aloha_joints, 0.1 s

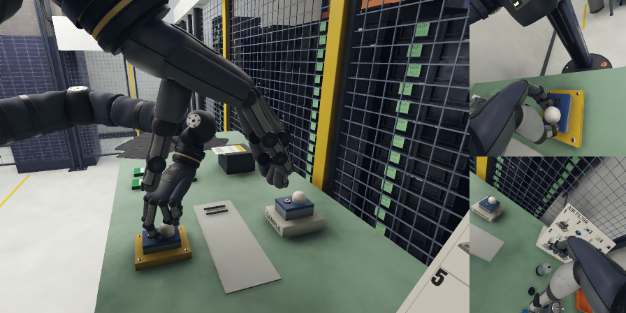R joints 103 24 -67 91 -112 102 -119, 572 -69 284, 0 0 -100, 100 0 0, 96, tips 15 -12 123, 21 106 124, 4 106 125, -13 107 122, -28 104 102. L joints 96 40 -101 76 132 -93 -104, 513 201 58, 1 1 -100, 75 66 1, 34, tips 14 -21 124, 24 -70 126, 6 -70 125, -10 -43 56, -22 -42 51. Torso joints 637. Camera 532 -312 390, 23 91 -34, 97 -25 0
[1.684, 0.691, -1.771, 1.322, 2.306, -1.623, -1.813, 0.35, 0.014, -0.021, 0.124, 0.024, -0.070, 0.126, 0.006, -0.070, 0.125, -0.010, -0.043, 0.056, -0.022, -0.042, 0.051, 1.796, 0.413, -1.171, 1.593, -1.958, 1.785, -2.081, 1.00, 0.015, -0.012, 0.123, 0.021, 0.106, 0.124, 0.004, 0.106, 0.125, -0.013, 0.107, 0.122, -0.028, 0.104, 0.102, 0.637]

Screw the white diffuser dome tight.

[1.685, 0.850, -1.775, 1.495, 2.296, -1.316, -1.414, 0.39, 0.015, -0.021, 0.124, 0.024, -0.073, 0.126, 0.006, -0.072, 0.125, -0.010, -0.041, 0.063, -0.021, -0.040, 0.057, 1.783, 0.419, -1.175, 1.610, -1.965, 1.779, -2.072, 1.00, 0.015, -0.012, 0.123, 0.021, 0.106, 0.124, 0.004, 0.106, 0.125, -0.013, 0.107, 0.122, -0.028, 0.104, 0.102, 0.644]
